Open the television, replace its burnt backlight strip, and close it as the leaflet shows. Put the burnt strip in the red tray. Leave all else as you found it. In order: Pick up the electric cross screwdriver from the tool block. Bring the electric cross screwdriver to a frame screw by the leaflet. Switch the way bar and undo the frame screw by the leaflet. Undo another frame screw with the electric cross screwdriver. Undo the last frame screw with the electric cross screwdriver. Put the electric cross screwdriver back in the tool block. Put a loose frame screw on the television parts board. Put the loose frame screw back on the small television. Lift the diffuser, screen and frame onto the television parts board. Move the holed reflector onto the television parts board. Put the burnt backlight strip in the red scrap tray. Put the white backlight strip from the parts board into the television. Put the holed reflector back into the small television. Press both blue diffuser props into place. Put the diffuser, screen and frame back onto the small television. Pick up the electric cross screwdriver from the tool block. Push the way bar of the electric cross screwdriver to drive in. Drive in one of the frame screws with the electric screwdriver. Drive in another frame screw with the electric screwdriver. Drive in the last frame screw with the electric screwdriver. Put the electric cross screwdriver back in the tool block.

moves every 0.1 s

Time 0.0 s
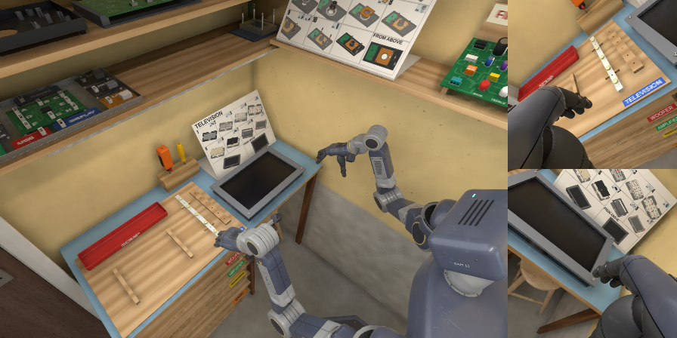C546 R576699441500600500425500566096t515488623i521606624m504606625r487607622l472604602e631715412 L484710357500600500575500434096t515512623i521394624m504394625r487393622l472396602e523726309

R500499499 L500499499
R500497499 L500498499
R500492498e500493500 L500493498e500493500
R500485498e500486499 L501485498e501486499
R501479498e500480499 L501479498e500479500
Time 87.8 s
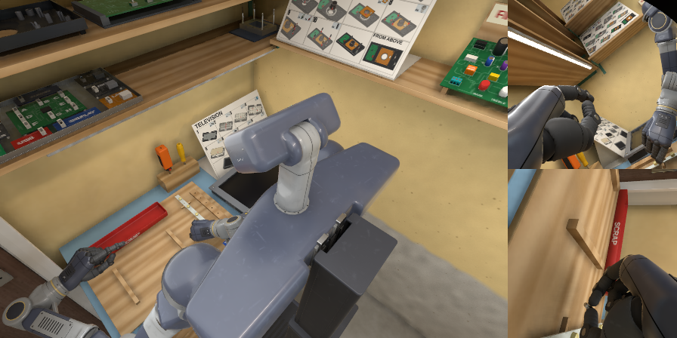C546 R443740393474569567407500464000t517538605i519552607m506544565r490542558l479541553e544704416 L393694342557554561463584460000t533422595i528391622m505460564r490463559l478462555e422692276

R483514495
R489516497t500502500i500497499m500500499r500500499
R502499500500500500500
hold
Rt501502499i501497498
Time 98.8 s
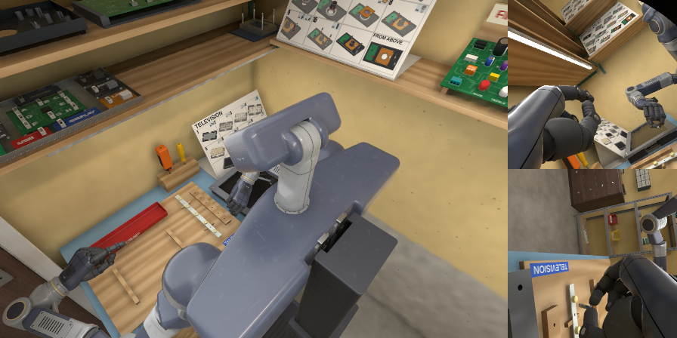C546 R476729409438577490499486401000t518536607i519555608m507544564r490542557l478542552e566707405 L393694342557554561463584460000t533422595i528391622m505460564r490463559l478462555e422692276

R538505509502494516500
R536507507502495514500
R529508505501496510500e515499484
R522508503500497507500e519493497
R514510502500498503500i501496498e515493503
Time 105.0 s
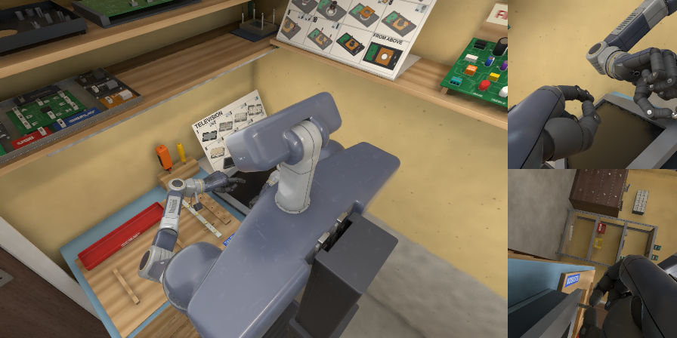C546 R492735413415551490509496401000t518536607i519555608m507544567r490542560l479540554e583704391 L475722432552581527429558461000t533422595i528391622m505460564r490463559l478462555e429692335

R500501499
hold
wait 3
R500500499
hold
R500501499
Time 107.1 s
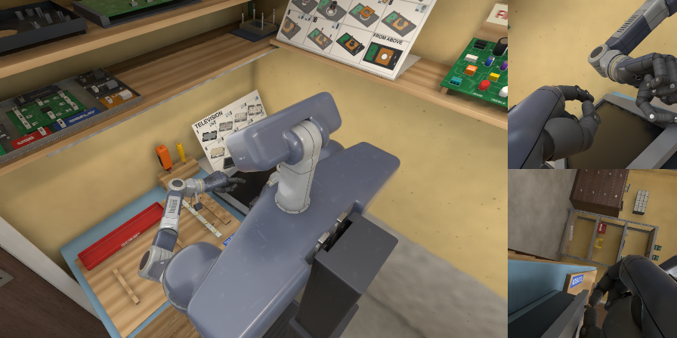C546 R492737413415551490509496401000t518536607i519555608m507544567r490542560l479540554e583704391 L475722432552581527429558461000t533422595i528391622m505460564r490463559l478462555e429692335

Rt500497500i500502500m500500499l500500499
Rt500496500i500504500
Rt500492501i499509500m500500502r500500502l500500502
Rt500495501m500500505r500498503l501499503
Rt500497500m500500506r500499504l501498503
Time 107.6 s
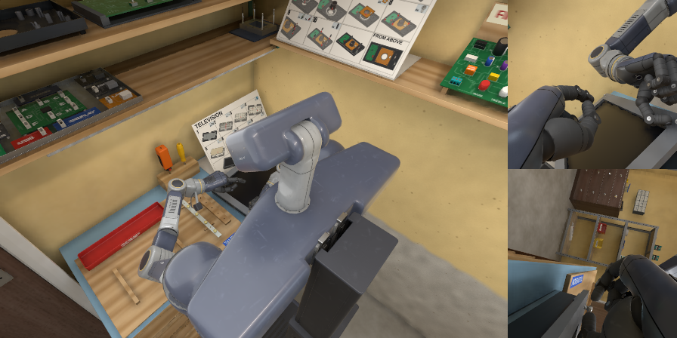C546 R492737413415551490509496401009t518529607i518563608m507544568r490541562l478540555e583704391 L475722432552581527429558461000t533422595i528391622m505460564r490463559l478462555e429692335

Rm500500505r500499503l501499503
Rr500500502l500500502
Rm500500502r500500502l500500502
hold
Rt499497500i499503500l500500501
hold
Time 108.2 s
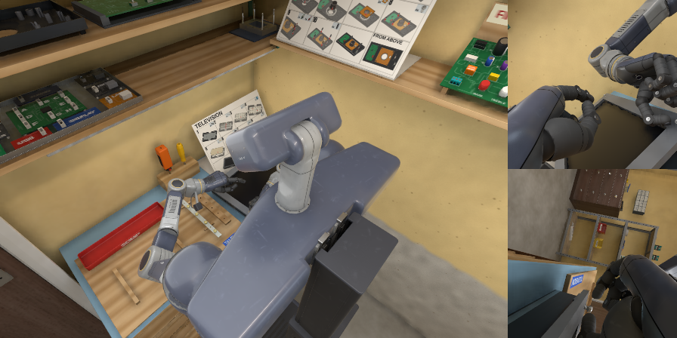C546 R492737413415551490509496401011t518529607i517565608m507544574r490540566l479539559e583704391 L475722432552581527429558461000t533422595i528391622m505460564r490463559l478462555e429692335

R500497499
R500491499
R501484498i500500499
R501482498
R500485498
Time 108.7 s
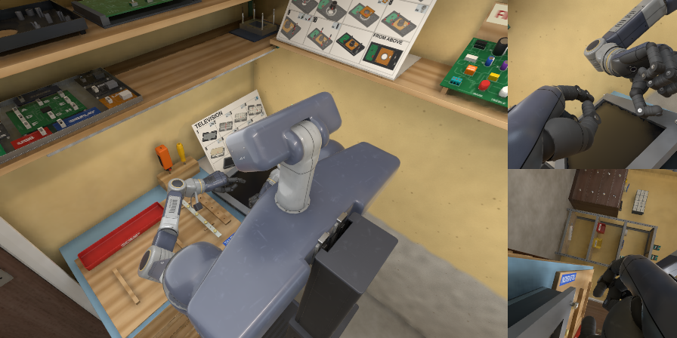C546 R492732413415551490509496401014t517526607i517568608m507544574r490540566l479539559e584704391 L475722432552581527429558461000t533422595i528391622m505460564r490463559l478462555e429692335

R500492498
hold
R500499499
hold
R500498499500501499500 L499499498500499500500
R502491504498505495500 L495497496497493501500e493501489
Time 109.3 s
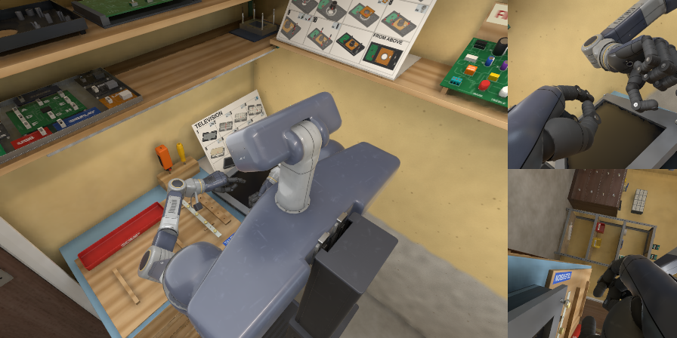C546 R492729413415552490509496400014t517526607i517568607m507544574r490540566l479539559e584703392 L475722432552581527429558461000t533422595i528391622m505460564r490463559l478462555e429692334

R503482510495511490500 L490495493494485501500e488504477
R504473517491519485500 L484492490491476502500
R505468523489525481500 L480490489488469502500
R505473527488527483500e509489514 L480488488488468501500
R503482531488527486500e507490514 L483489488489471501500e488497475
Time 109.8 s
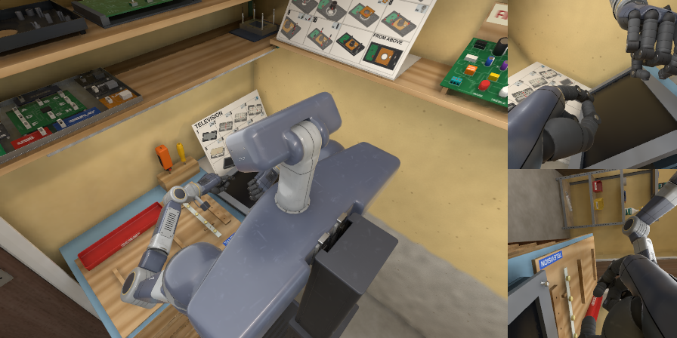C546 R495717425432573508470482406014t517526607i517568607m507544574r490540566l479539559e588699396 L465719427535588531454546424000t533422595i528391622m505460564r490463559l478462555e420693317

R502487534488527488500e504491514 L483490490489472501500e495500483
R501489536488528489500e503491514 L483491491489472501500e500503491
R501491537488529489500e503490515 L482491491489471502500
R501492541487532488500e502487519 L480490490488470502500
R501491547485536487500e502482526 L479490489487470502500
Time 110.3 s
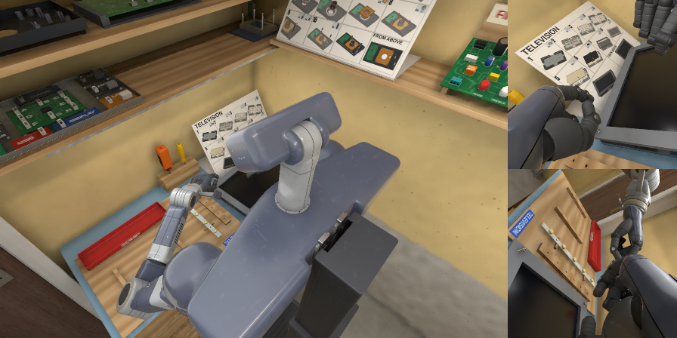C546 R497712446459589518422476442014t517526607i517568607m507544574r490540566l479539559e590693406 L455714422517595526500527404000t533422595i528391622m505460564r490463559l478462555e421695313

R502491551484539486500 L481491490489472502500
R503492550484540486500 L485493492491476502500
R505493545484541487500 L488496493492481501500
R507495540484541488500e496474527 L490497494493483500500
R510498535484542489500e495475524 L492497495493483500500
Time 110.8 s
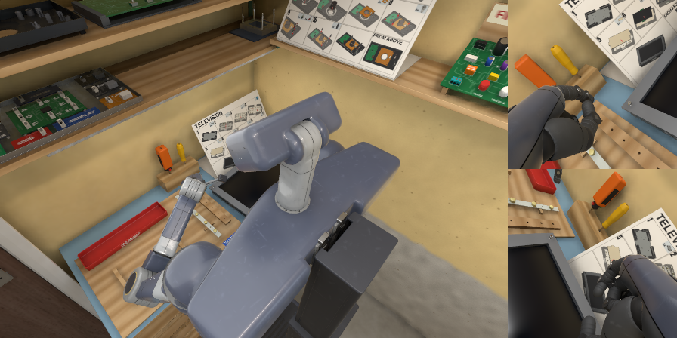C546 R500709471493600504402492517014t517526607i517568607m507544574r490540566l479539559e589680422 L446711418507599516541512409000t533422595i528391622m505460564r490463559l478462555e422694320

R513501531484542491500e493481520 L493497495494484500500
R515504526484542492500e493486515 L494497496495484499500
R517506521484543493500e493489512 L495497496495484498500
R519507516485543494500e494492509 L496498497495484497500e501491517
R520508512485543495500e495494507 L497499497495484497500e500489517
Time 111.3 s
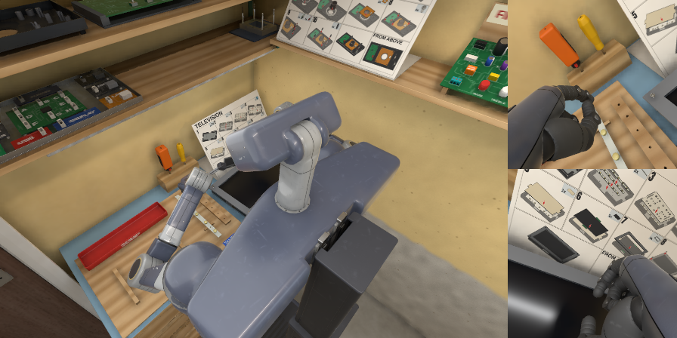C546 R509711484498597475444520581014t517526607i517568607m507544574r490540566l479539559e586673430 L443709417506600507567501426000t533422595i528391622m505460564r490463559l478462555e423691329

R521508511485543495500e494495507 L499499497496483497500
R521508511485543495500e492495508 L501500498497483496500
R521508511486542495500e491495509 L501501499497484496500
R521508511486542495500e489495509 L502500499497484495500
R519507509487538496500e489496509 L503501499498484495500
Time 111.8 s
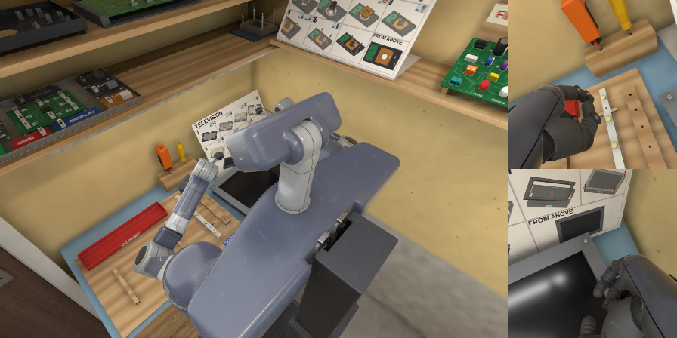C546 R520716490477588457519547586014t517526607i517568607m507544574r490540566l479539559e582670433 L444710416512599504586491450000t533422595i528391622m505460564r490463559l478462555e427688337

R517506507489532496500e490496508 L504502499499484495500
R513505504491525497500 L505503499499484494500
R508502502494517498500 L507503500500484494500
R505501500497509499500 L509504500500482492500
L511505500500478490500
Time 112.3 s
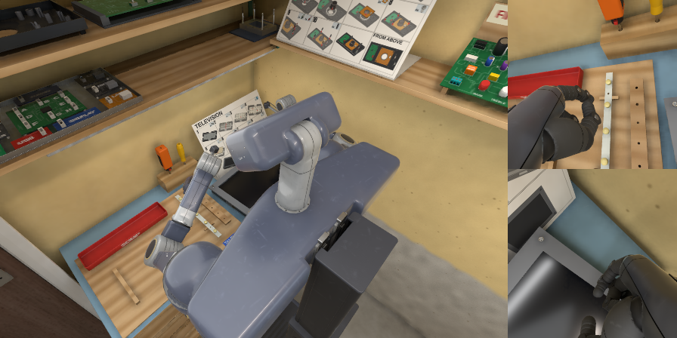C546 R525718493463582457553557563014t517526607i517568607m507544574r490540566l479539559e579669436 L447712417523597508596479480000t533422595i528391622m505460564r490463559l478462555e433689342

L514507501501472488500
L518509501501467486500e520503511
L521510501501464485500e515500510
L521510502501464485500e510499508
L519509502501466486500e510501506
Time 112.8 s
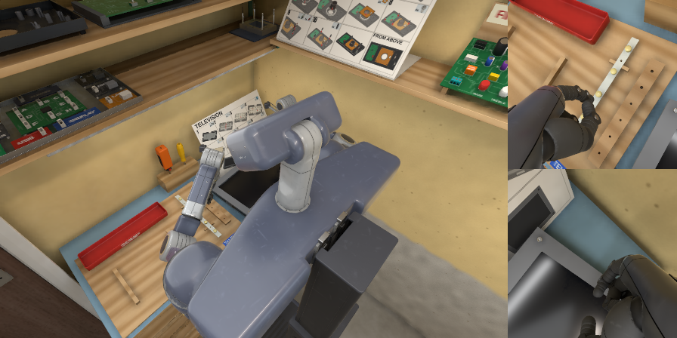C546 R526719493463583457553557563014t517526607i517568607m507544574r490540566l479539559e579669436 L458716419536589528582455536000t533422595i528391622m505460564r490463559l478462555e441691347

L516507502501470487500
L513505501500477490500
L508503500500485493500
R500499499 L505502499501491496500
hold
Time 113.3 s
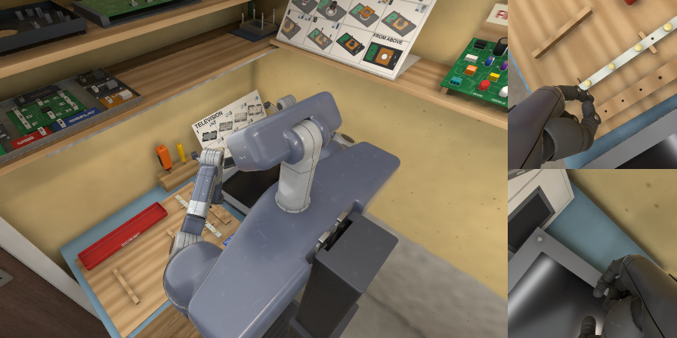C546 R526719493463583457553557563014t517526607i517568607m507544574r490540566l479539559e579669436 L464719421537583543554444563000t533422595i528391622m505460564r490463559l478462555e446693348

hold
hold
Lt500502502m500500501
Lt499516516i499501501m500502512
Lt494542529i497502502m500490540r500500501l500500501
Lt487568529i496503503m500459557r500498505
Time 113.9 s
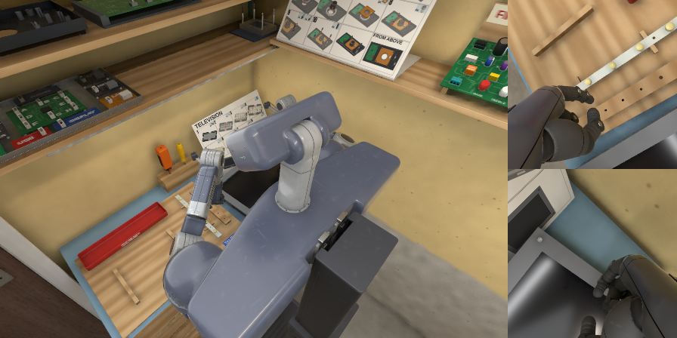C546 R525719493463583457553556563014t517526607i517568607m507544574r490540566l479539559e579669436 L464719421536582543554443563000t532436610i527391622m505462579r490463559l478462555e447693347

Lt487567516m501435547r500499505l501500502
Lt487551501m501443522r500499504l501499504
Lt493529495m500470503r500498504
Lm500489499
Lr500499501
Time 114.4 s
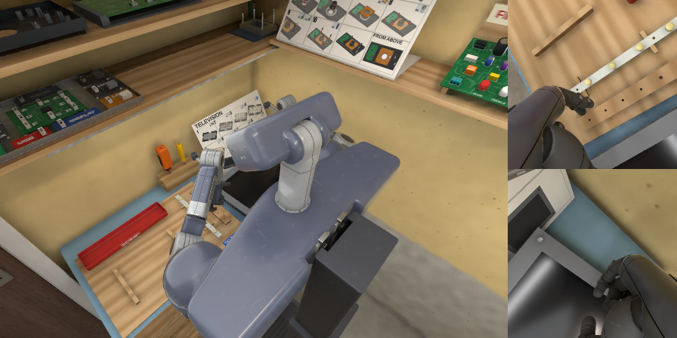C546 R525719493463583457553556563014t517526607i517568607m507544574r490540566l479539559e579669436 L464719421536582543554443563096t516510624i524395625m506396625r491460566l479461559e447693347

Lr499500500
Rt500499500i500501501
Rt501495506i500507509m499500508
Rt501483515i500520517m498508528
Rt500474517i502531515m498534546
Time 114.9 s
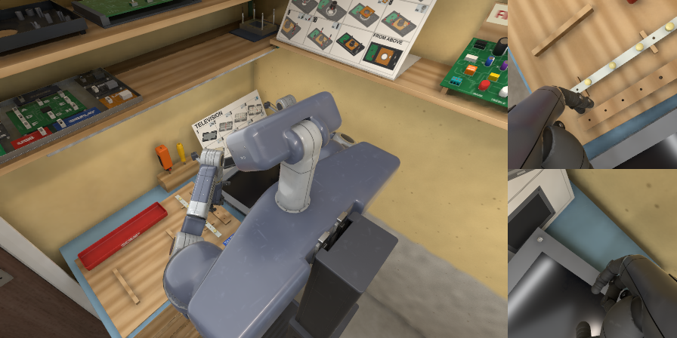C546 R525719493463583457553556563033t518516618i517582622m505546593r490540566l479539559e579669436 L464719421536582543554443563096t516512623i524395625m506394625r490460566l479461559e447693347

Rt499470510i506529507m500557541
Rt499477502m501547523
Rt498488499i505507499m502530504
Rt498495499m501514500
hold
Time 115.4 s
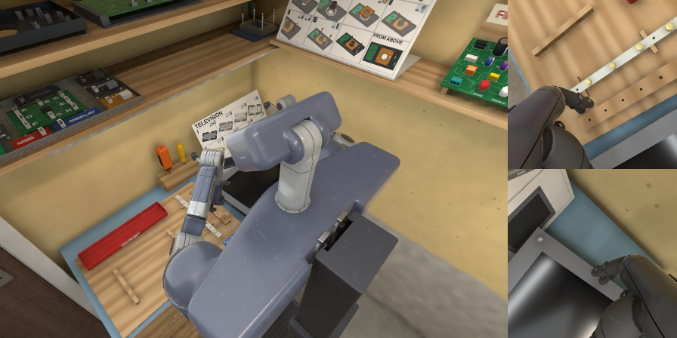C546 R525719493463583457553556563096t515489623i524605624m506604625r490540566l479539559e579669436 L464719421536582543554443563096t516512623i524395625m506394625r490460566l479461559e447693347

hold
Rt500499500 B500499500
B501491500
B502479499
B502471499
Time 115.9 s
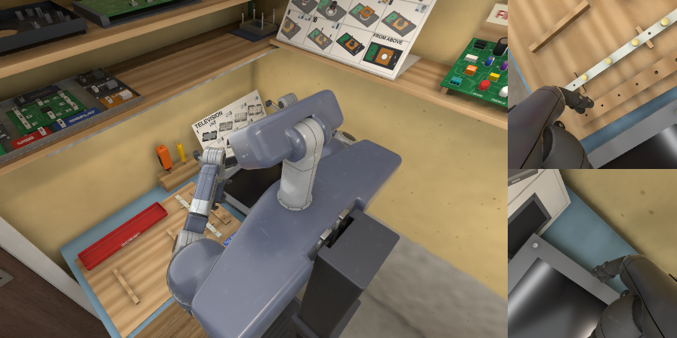C546 R529718497463583458553556563096t515487623i524605625m506606626r490540566l479539559e581669439 L467719424537582544554443562096t516512623i524395625m506394625r490460566l479461559e449693351

B502474499
B501485499
hold
R494494492501500499500
hold
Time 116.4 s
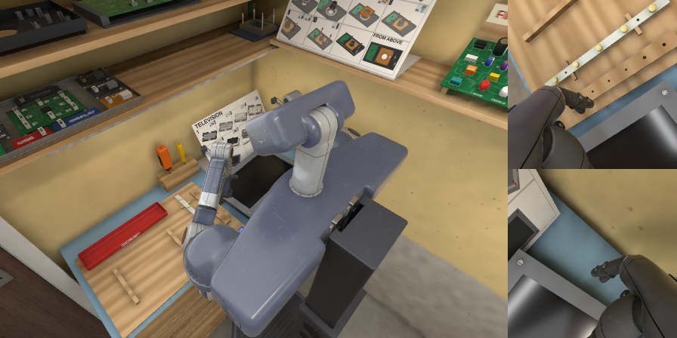C546 R533718501463583458554556563096t515488623i524605625m506606626r490540566l479539559e587669444 L471719429537582543554443562096t516512623i524395625m506394625r490460566l479461559e454693356

hold
R504502503
hold
hold
hold
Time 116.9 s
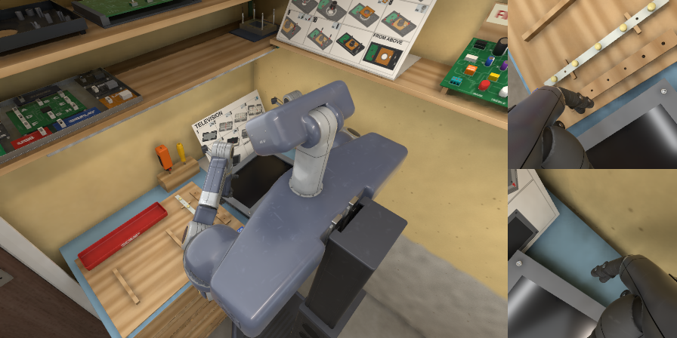C546 R534719502463583457554556563096t515488623i524605625m506606626r490540566l479539559e586669444 L472719430536583543554444562096t516512623i524395625m506394625r490460566l479461559e454693357

hold
hold
hold
hold
hold
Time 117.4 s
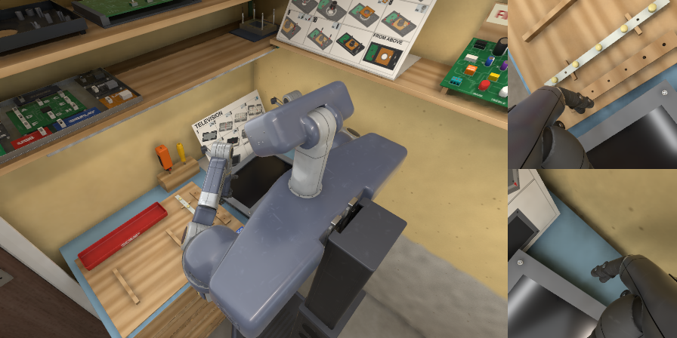C546 R533719502463583457554556563096t515488623i524605625m506606626r490540566l479539559e586669444 L472719430537582543554443562096t516512623i524395625m506394625r490460566l479461559e454693356

hold
hold
hold
hold
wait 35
R501509499498500502500t500509502i500492501m500493500 L500510498504500497500t499488502i500508501m500507500
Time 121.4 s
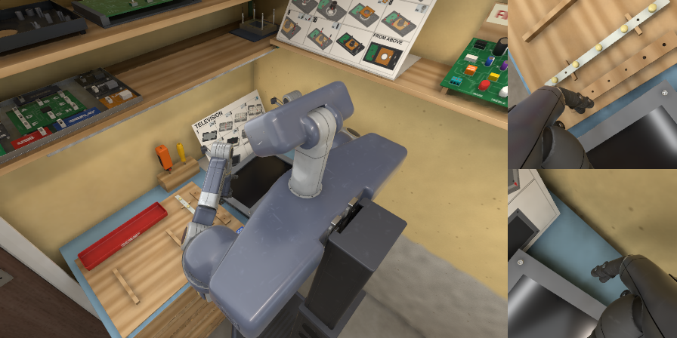C546 R533719502463583457554556563096t515488623i524605625m506606626r490540566l479539559e586669444 L472719430537582543554443562096t516512623i524395625m506394625r490460566l479461559e454693356

R501520499495500504500t500514502i500487501m500488500 L499521497507500494500t499483502i500512501m500512500
R501528499493500505500t500514501 L498529496509500492500t500485501m500512500
R502532499493500506500m500489499 L498531497510500492500t500490500m500512500
R502531499496500504500t500505500i500494499m500489500 L498530497507500494500t500491500i500506499m500512500
R500526498498500502500i500490500m500488500 L499526499t500488500i500509500m500512500
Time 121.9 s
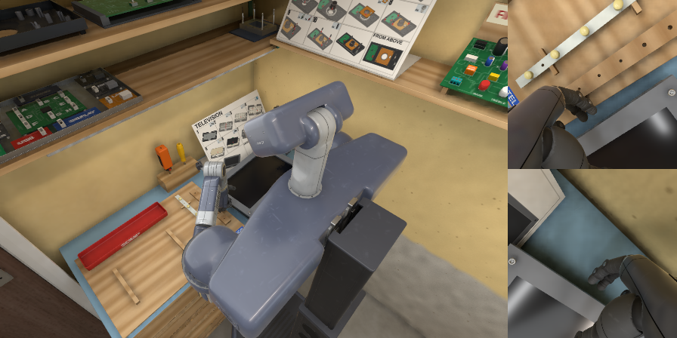C546 R534733502457574449548567556071t515504626i524591626m506590625r490540566l479539559e582675443 L471733429546570554546429553067t515493625i524409626m506411625r490460566l479461559e455703343

R497519496498500502500t500502498i500489500m500488500 L503519503t500489500i500510500m500512500
R495513493498500502500t500507499i500489500m500488500e497504499 L506513506t500491500i500510500m500512500
R494507491498501502500t500510500i500489500m500488500 L508507507t500491500i500511500m500512500
R494503491498501502500t500511500i500488500m500489500 L508503506t500491500i500512500m500505500
R496501494t500511500i500494500m500495500 L504500504t500496500i500506500m500505500
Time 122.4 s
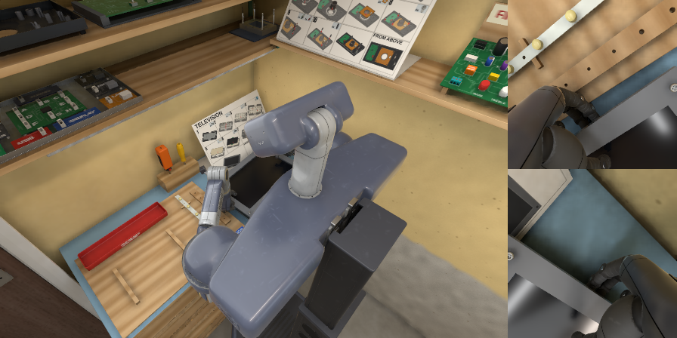C546 R531740499453570446546571553044t515513625i524573626m506571625r490540566l479539559e580678443 L474740432546571554546429554037t515477625i524422626m506429625r490460566l479461559e457703344

R498501497t500511500i500495500m500496500 L503500503501500499500t500499499i500503499m500501500
Rt500503500m500499500 L503501503t500495498i499506498m500503499
Rt500505499i500494499m500495499r500500499 Li499507499m500503499r500499498l500499498
Rt500503500i500499500m500499500r500500501 Lm500502499
Rt500505499i500497499m500498499r500499500 Lr500500497l500499498
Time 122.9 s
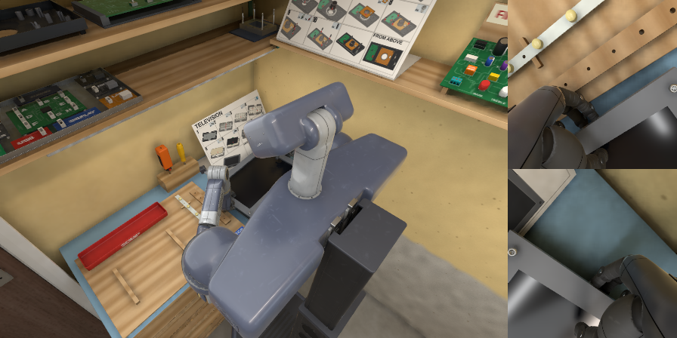C546 R530741498453570446546572553027t515523624i524566625m506566625r490540565l479539559e580679442 L473740432546571554545429554029t515471623i523422625m506433625r490459564l478461558e457703345

Rt501512497i499494498m500495498r500500498l500501498 Lr500500498l501500498
Rt500504500i500495500m500496500r499500500l501500500
Ri500502501r500500501l500500501
Rt499499502m500498501
Rt499502501i500503500m500496501
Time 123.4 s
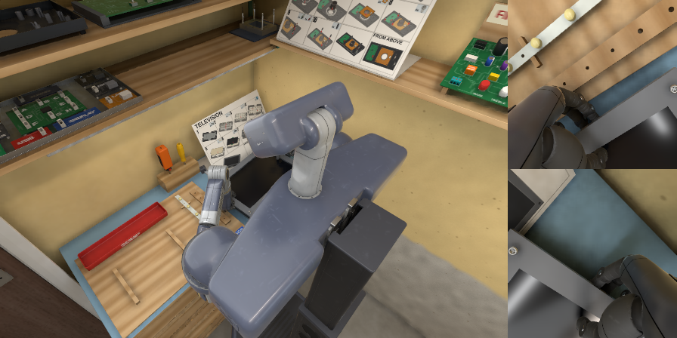C546 R531741499453570446546572553020t515529624i524565626m506562625r490540566l479539560e580679442 L474740433546571554546429554028t515471623i523422626m506433624r490459562l479460556e457703345

Rt500504500m500496500
Rt500506500m500501500
Rt500505500m500501499
Rt500505500
Rt500505500
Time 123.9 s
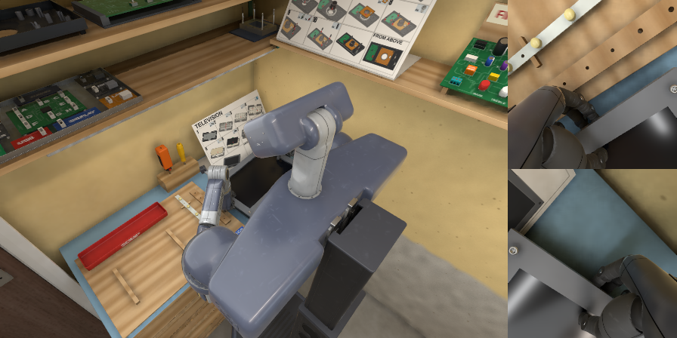C546 R530741498453570446546572553014t515535625i524566625m506562625r490540566l478539560e580679442 L474740433546571554546429554028t515471623i523422626m506433624r490459562l479461556e457703345

Rt500503500
Rt501509497i499495499m500495498r500500499l501500499
Rt502517493i499490498m500490496r500500497l501500497
Rt503524489i498487496m499487494
Rt502522490i499489496r500500497l501500497
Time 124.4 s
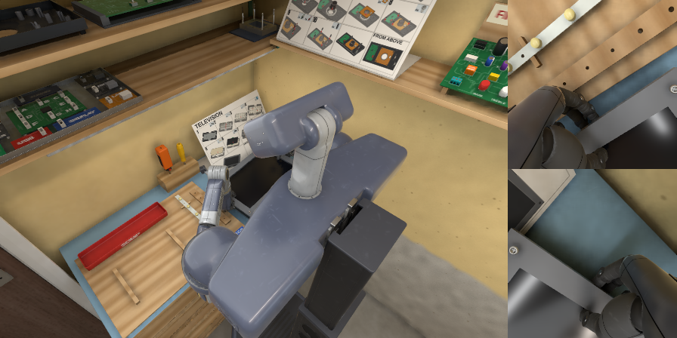C546 R530741498453570446546572553008t516539624i523564625m506560625r490540564l479539557e580679442 L474740433546570554546429554028t515471623i523422626m506433624r490459562l479461556e457703345

Rt502522490i499489496m499488494r500500497l501500497
Ri499490497r500500497
Rr500500497l500500498
Rr500500497l500500498
hold
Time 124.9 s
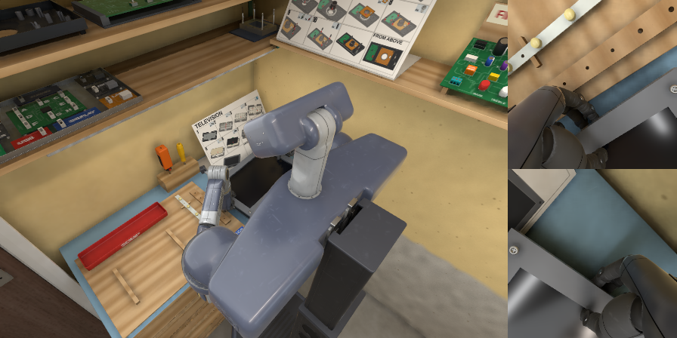C546 R530741498453569445545572552006t515540623i523563624m506560625r490540560l479539554e580679442 L474740433546571554546429554028t515471623i523422626m506433624r490459562l479461556e457703345

Rm500487494r500501498l500501498
hold
hold
Rr499501499l500501499
hold
hold
Rr500501499l500501499
hold
hold
Rr500502499
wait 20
Rt502521491i499491498m498486493
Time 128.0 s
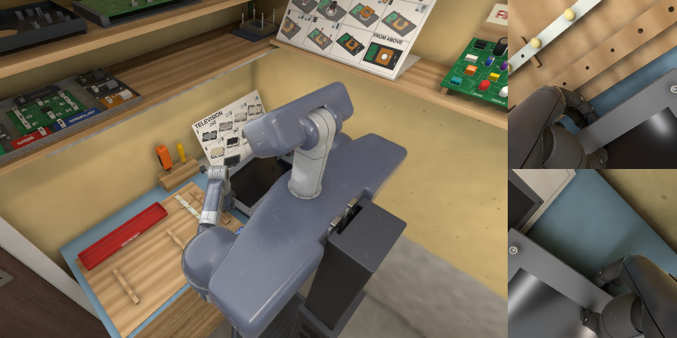C546 R530741498453569445545572552006t515540623i523563624m507560625r490543556l478542551e580679442 L474740433546570554546429554028t515471623i523422626m506433624r490459562l479461556e457703345

hold
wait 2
R501499499
R502499500
hold
hold
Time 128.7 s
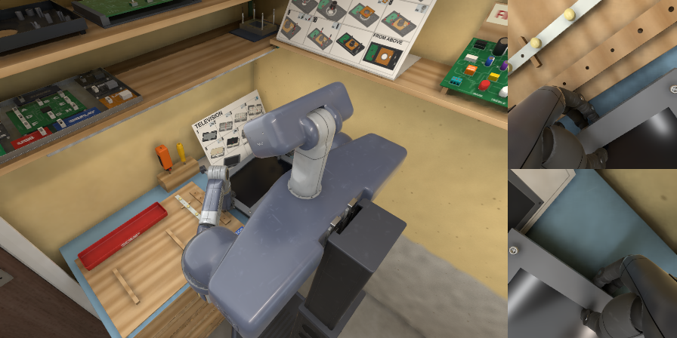C546 R531741498453569445545572552004t515541623i523562624m505559625r490543556l478542551e580679442 L474740433546570554545429554028t515471623i523423626m506433624r490459562l479460556e457703345

hold
hold
Li500506499
hold
hold
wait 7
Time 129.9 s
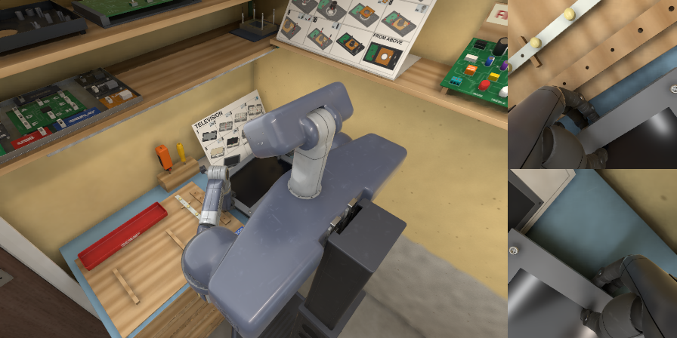C546 R531741499453569445545572552006t515541623i523563625m505560625r490544556l478542551e580679442 L474741433546570554545429554028t515471623i524423625m506433624r490459562l479461556e457703345

hold
hold
hold
hold
hold
Rt502520492i499490497m500486492
hold
hold
R501499499
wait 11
L500498499
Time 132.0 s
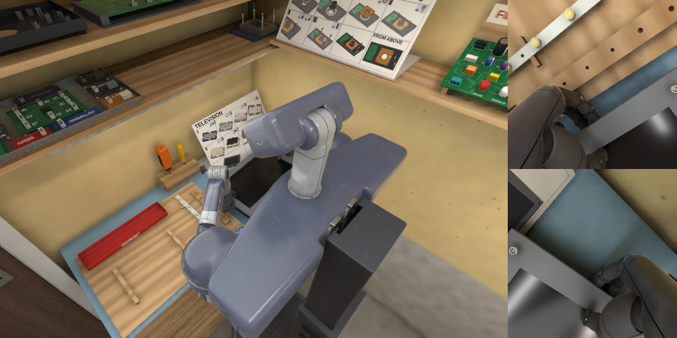C546 R531741499453569445545572552006t515540623i524563625m505559625r490543556l478542551e580679442 L474741433546570554545429554028t515471623i524423625m506433624r490459562l479461556e457703345

L498497498t500503501i500505500m500497501r500500501l500500501
L498497497t500507501i500504500m500494501r500500502l500500502
L499497496t500505501i500502500m500497501r500500504l500500503
Li500503500r500500502l500500502
L502499498t500498500i500504500m500504500r500500502l500500502
